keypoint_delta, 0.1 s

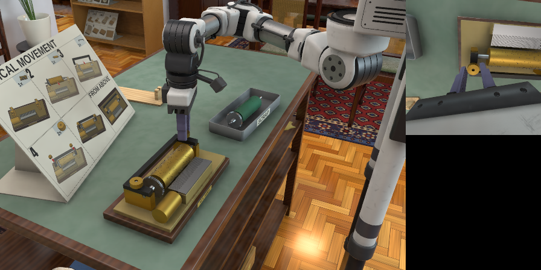R -44 456 761, 0 100 0, -14 0 -99, 30. Base. Camera 1391, 0 52 85, 100 0 0

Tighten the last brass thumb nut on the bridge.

R500501500475499498526499503
